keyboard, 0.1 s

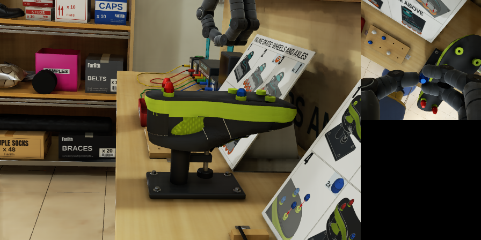R 86 88 935, -5 100 6, 57 8 -82, 3, tips 0 -14 158, 15 12 160, -15 12 160. Base. Camera 359, 2 26 97, 100 -7 0

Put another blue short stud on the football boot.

> d4 f2 s8 x3
